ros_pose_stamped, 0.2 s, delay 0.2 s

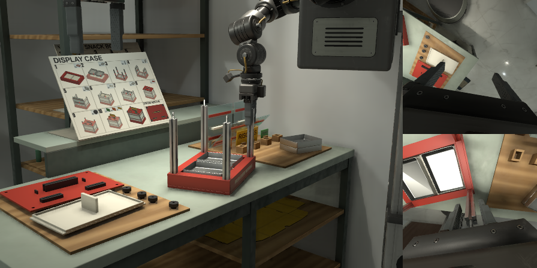R 367 -307 167, 0 0 -100, 3 -100 0, 40. L 432 421 427, 0 0 -100, 0 100 0, 110. Base. Camera -50 1121 454, 37 -90 -22, -92 -38 0
right_pose: {position: {x: 0.3671, y: -0.3075, z: 0.1667}, orientation: {x: 1.000, y: 0.013, z: -0.001, w: 0.002}}
right_gripper: {position: 0.0398}
left_pose: {position: {x: 0.4319, y: 0.4206, z: 0.4268}, orientation: {x: 0.000, y: -1.000, z: 0.000, w: 0.000}}
left_gripper: {position: 0.1100}
base: {forward: 0.0000, left: 0.0000, turn_left: 0.000}

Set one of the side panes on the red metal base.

right_pose: {position: {x: 0.3665, y: -0.3088, z: 0.1836}, orientation: {x: 1.000, y: 0.013, z: -0.001, w: 0.002}}
left_pose: {position: {x: 0.4319, y: 0.4206, z: 0.4267}, orientation: {x: 0.000, y: -1.000, z: 0.000, w: 0.000}}
